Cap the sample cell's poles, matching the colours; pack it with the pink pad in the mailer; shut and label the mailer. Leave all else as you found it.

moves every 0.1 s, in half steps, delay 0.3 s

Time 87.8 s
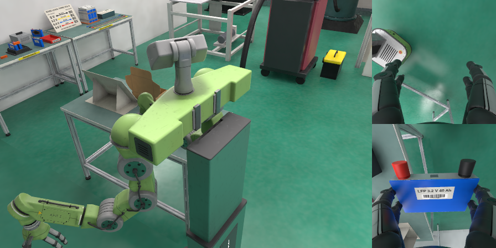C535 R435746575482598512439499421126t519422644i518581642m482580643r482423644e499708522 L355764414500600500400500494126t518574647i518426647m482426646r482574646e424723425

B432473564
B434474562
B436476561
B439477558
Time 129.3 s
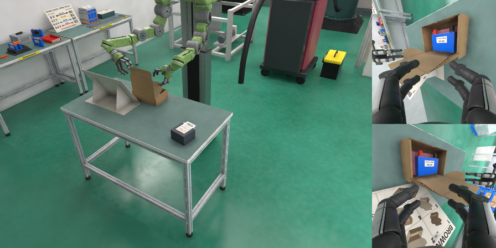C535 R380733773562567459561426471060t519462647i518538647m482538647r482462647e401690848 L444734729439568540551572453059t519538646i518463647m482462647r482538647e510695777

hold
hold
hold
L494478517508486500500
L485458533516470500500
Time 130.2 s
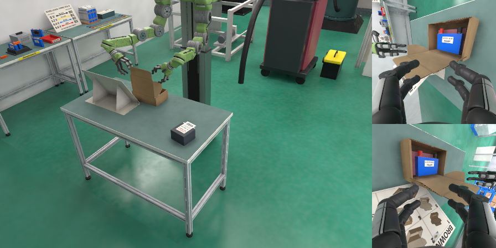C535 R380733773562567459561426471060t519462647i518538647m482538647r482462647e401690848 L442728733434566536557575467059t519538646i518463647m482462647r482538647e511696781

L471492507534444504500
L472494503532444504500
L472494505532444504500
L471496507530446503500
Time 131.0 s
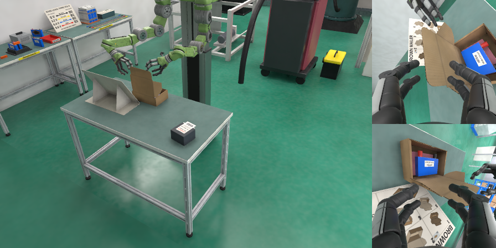C535 R381733773562567459561426471060t519462647i518538647m482538647r482462647e401690848 L429721739416554501548573549060t519538646i518463647m482462647r482538647e516705805

L498536500472514503500
L506518501471516507500
L511510507470516511500
L510508509470516513500
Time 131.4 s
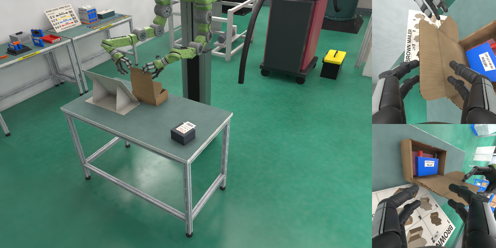C535 R380733773562567459561426471060t519462647i518538647m482538647r482462647e401690848 L423728738416554496546575547060t519538646i518463647m482462647r482538647e515708807

L510512509471514515500
L510512509473512518500
L508514510472510520500
L507516512472510522500i500504500
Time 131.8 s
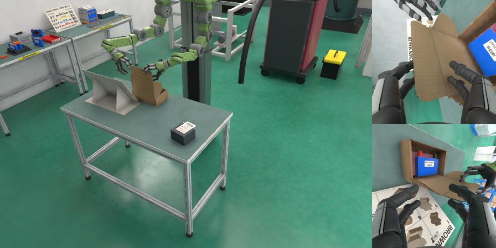C535 R381733773562567459561426471060t519462647i518538647m482538647r482462647e401690848 L424730739411546495543587525062t519538646i518460647m482462647r482539647e517713809

L505520512473510524500i500506499
L505524512475508527500i500507499
L505526512475508527500i500509499
L505530514475506525500i500510499
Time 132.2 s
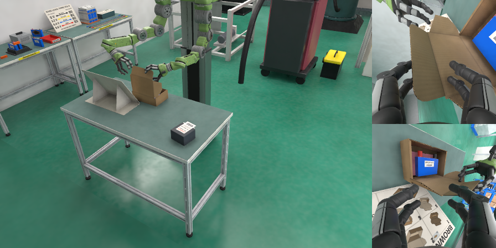C535 R381733773562567459561426471060t519462647i518538647m482538647r482462647e401690848 L426732741405532494531595505065t519538646i518457647m482462647r482538646e520718813

L505540512481504518500i500512499
L507552512491502510500i500513499r500503500
L506554510503500505500i500514499
L504550507512500501500i500515499r500503500
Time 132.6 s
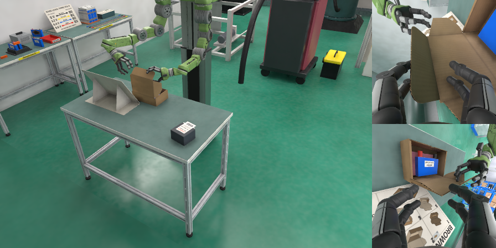C535 R381733773562567459561426471060t519462647i518538647m482538647r482462647e401690848 L427737744401514494515598487066t519538646i518456647m482462647r482536646e522723816

L501524504i500516498r500501500
L502496500i500515498r500499500
L504460499500500494500i500513498r500499500
R502498500502502500500 L509428498497500489500
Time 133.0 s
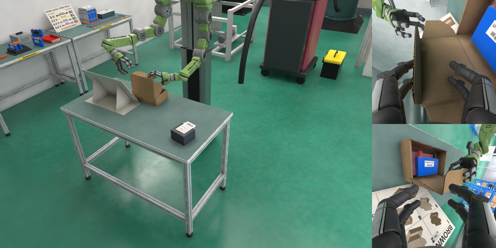C535 R380733773562567459561426471060t519462647i518538647m482538647r482462647e401690848 L427746745401511495511599490063t519538646i518459647m482460647r482539646e523726817

R497494497511512497500 L518414501495502486500i500508499
R489492493520524493500e492490490 L529420499498502483500i500503500e500486500
R482488489529532491500e487488484 L542448482508504475500i500499500
R478490488536538488500e486480482 L547478460521504464500i500493501e495482472
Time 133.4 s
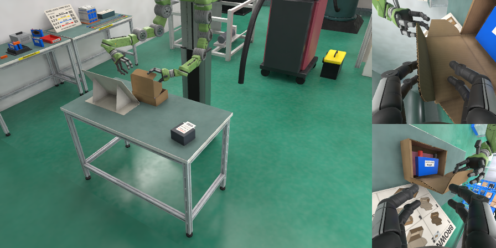C535 R380733773561568459561427469060t519462647i518538647m482538647r482462647e401690848 L428736745401516495516598489052t519538646i518470645m482462647r482538646e523725818

R475488485536542488500 L538496439533506453500i500491501
R474492487536542486500e483480479 L526504428539508444500i500492501
R472488487536542488500e481482477 L519502424541506442500
R474492487536540488500 L520506431539504444500
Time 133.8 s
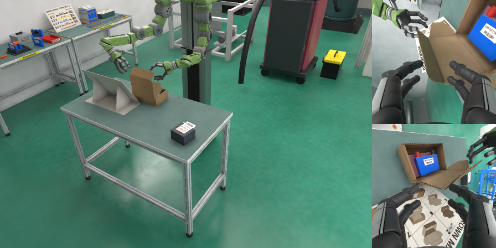C535 R376731771557572460544433440060t519462647i518538647m482538647r482462647e399686845 L437728740407536498536593497054t519538646i518468646m482462647r482538646e523720814

R486502490527530490500e487482478 L517504440534504449500
R500518492518520494500e494504482 L515502450528504455500
R509528490513516497500e500516485 L510508459525504459500e455398408
R518538486e501506490 L493534478518502469500e457434433
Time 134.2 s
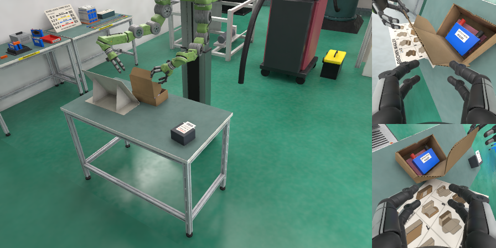C535 R370729767553577464517449416060t519462647i518538647m482538647r482462647e395681841 L441731725428567518569570519060t519538646i518462646m482462647r482538646e514703789

R527552484502504500500 L476564498511502480500
R528554486 L472572512504500491500
R523544489500500500500 L478552513
R516526496 L489530512
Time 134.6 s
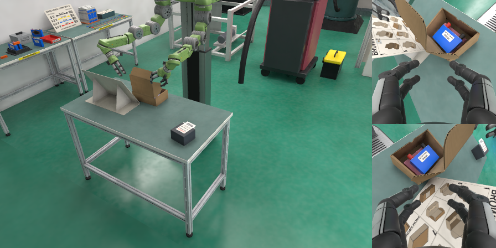C535 R372737764551579466508456411060t519462647i518538647m482538647r482462647e395682838 L441737718447578533585546527060t519538646i518462646m482462647r482538646e505685770

R508508502
hold
hold
R523500508e515532508 L500500523
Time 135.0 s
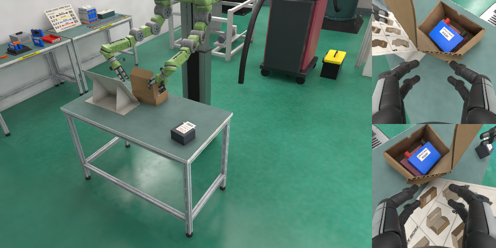C535 R376745761552579466508456411060t519462647i518538647m482538647r482462647e397686837 L437746720449579534586543527060t519538646i518462646m482462647r482538646e502688769

R543502511 L498502541
R556502508 L491500551
R557496502498498500500 L483498551
R553500501 L484500548e497528530
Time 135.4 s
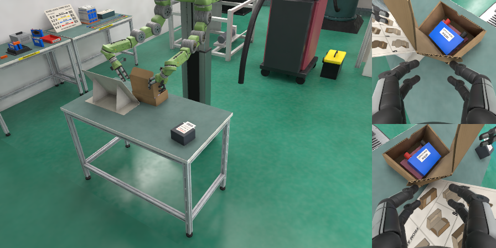C535 R379746762551579466508456410060t519462647i518538647m482538647r482462647e399689838 L437747722449579534586544527060t519538646i518462646m482462647r482538646e502689771

R547506503t500501500 L491506545e500530531
R541514519498496501500 L505514545497504503500t500499501
R537518532493490504500t500502500 L517520548495510505500
R538528538488484505500 L523528549490518508500
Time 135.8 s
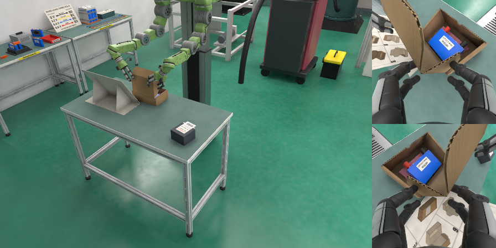C535 R389746762551579465509455411061t518461647i518538647m482538647r482462647e407697841 L434747732449580533586544527060t518539646i518462646m482462647r482538646e502695779

R536534536486478507500 L520530544487522509500
R533540533485474511500 L516538541485524511500
R528542528483474510500 L512542536485526511500
R525542523483474510500 L509542531485526511500t500499499
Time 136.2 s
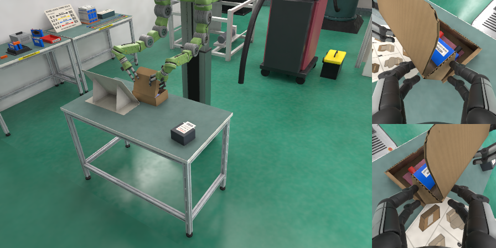C535 R397751768551579465518451415060t518462647i518538647m482538647r482462647e413704847 L437751741449579533586549516061t518538647i518461646m482462647r482538646e506703788

R520538518485478509500i500499500 L506534524485522511500t500498499
R514524512492486506500i500498500 L505520514490514506500
Rt500503500 Li500503500m500503499r500498500
Ri500497500 Lt500493499i500510499m500510498r500490499
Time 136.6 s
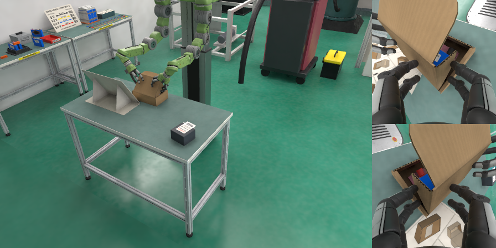C535 R402759774552578465537443427063t518461647i518540647m482538647r482462647e418711853 L439760748449579533583556495063t518540647i518461646m482462647r482538646e509710794

Ri500496500 Lm500509499
R501496502502502500500t500503499 Lt500492499i500510499m500508499r500492499
R495482511507512504500t500504499i500495500 Lt500492499i500510499m500506500r500494499
R486464521515524506500 Lm500504500
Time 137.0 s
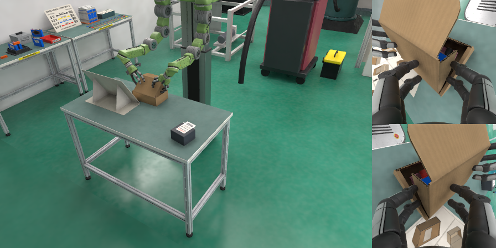C535 R402761775552578466541442429064t518461647i518540647m482538647r482462647e420713854 L439762749449579533582557490060t518539646i518463646m482468646r482533646e510712796

R484450531523534508500i500498500 Lt500495499i500508499m500500501r500499500
R487444534527540509500i500501500e517488515 Lt500498500i500507500m500497501r500502501
R503450530529544509500t500499500i500502500 Li500506500m500496501r500503501
R521458524529544509500t500498501 Lt500499500i500505500m500496500r500503501
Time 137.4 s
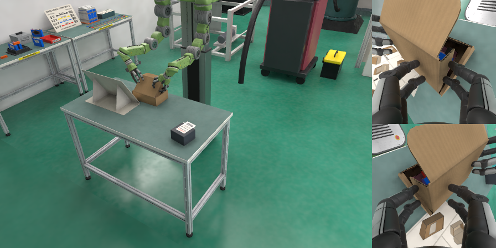C535 R401757777546582466534448421057t518463646i518536647m482538647r482462647e421713856 L439761748448579533582557491056t518535646i518463646m482474645r482527645e510712796

R532464518531544510500 Lt500499500i500504499m500497500r500503500
R540466514531544510500 Li500504500m500497500
R543470511529544509500 Lt500499500r500502500
R543476511529542509500 Li500504500
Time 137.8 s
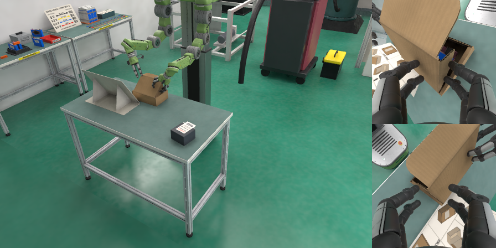C535 R402747783530591471509467406059t518463647i518537647m482538647r482462647e426710860 L440761748449579533582557491057t518536646i518463647m482470646r482530646e510712795

R539488502527538509500
R537500491523534508500 L500498502t500499500r500501500
R537514483521530507500 L495486486495506497500m500499500
R536520478519528507500 L489474470487512493500
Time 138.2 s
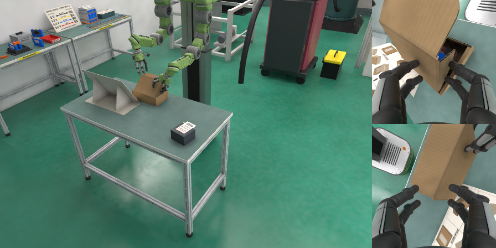C535 R411742784515597484480487403060t518462647i518538647m482538647r482462647e433705860 L440761748449579533582557490058t518536646i518462647m482468646r482532646e509712795

R536526478517526506500 L470476455479518486500i500503500
R534526478515526506500 L448486452473522483500t500501500i500498500m500495500r500505500
R532528481513524505500 L431498456472524481500i500496500m500494500r500506500
R527524484511522505500 L422510464472526481500t500502500
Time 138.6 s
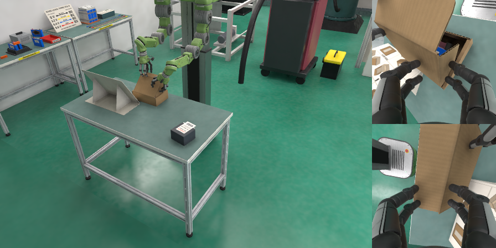C535 R418745780508600497460500409060t518462647i518538647m482538647r482462647e436701854 L438759744454583531583553483055t518537647i518465647m482468646r482532646e507709792

R518514492508512502500 L419518471471524482500
R509504498502504500500 L426524475471522484500
L454534486480514491500
Rm500500499 L484540498489506495500
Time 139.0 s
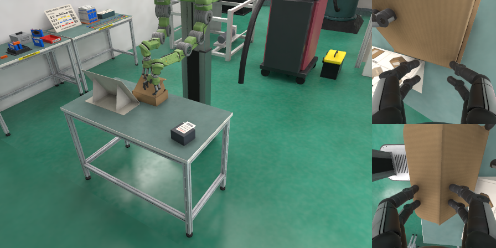C535 R424751776504600506445507417060t518462647i518538647m482538647r482462647e439699848 L424760735471593523583536459060t518538647i518463647m482462646r482538646e492699783

L503544505
L505538503
Rr500501499 L505524505498500501500
L503506503
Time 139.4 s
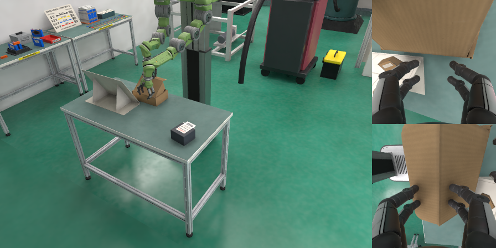C535 R425751776504600506444507417060t518462647i518538647m482538647r482462647e439699847 L416768732479597515581526448060t518539647i518462647m482462646r482538646e481690779

Ri500499500m500500501
hold
Rr500500501
hold
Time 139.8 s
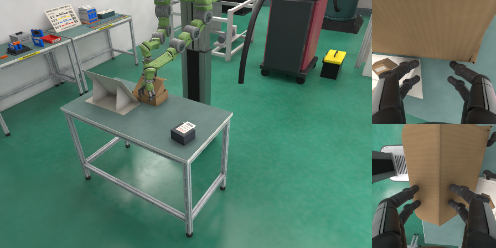C535 R425751776504600506444507417060t518462647i518539647m482538646r482462646e439699847 L417773732479597514581526447060t518539647i518462647m482462646r482538646e480690779

R500500502
R500502502r500499500
hold
hold
R499506504493500504500
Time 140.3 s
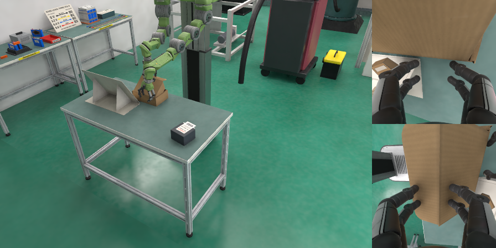C535 R425751776504600506444507417060t518462647i518538647m482538647r482462647e439699847 L417773732478597514581525447060t518539647i518462647m482462646r482538646e480691779

R501510504485500511500
R503512505480500514500
R503512503478500513500r500501500e515546539
R501514502478500513500t500500499
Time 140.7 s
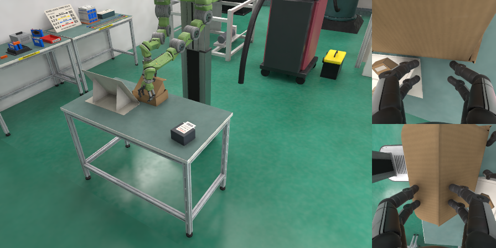C535 R424751775503600504444505417060t518462647i518538647m482538647r482461646e439700848 L417773732478597514581526448060t518539647i518462647m482462646r482538646e480691779

R498516500480500514500
R494520490483500512500
R490526483487500509500t501499500
R487524478498500501500r500502501
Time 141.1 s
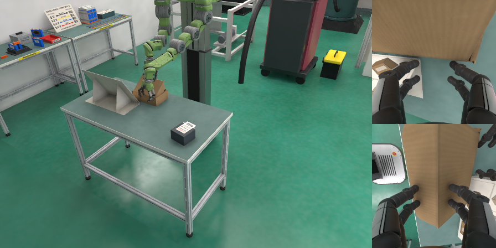C535 R425754776494599489445487418060t518462647i518538647m482538647r482461646e442708856 L417773732478597514581525447060t518539647i518462647m482462646r482538646e481692779

R485520476505500497500
R492518483t500502500i500498500m500498499r500503500
R499518496498500501500t500507500i500490499m500490499r500511499
R506522510490500506500
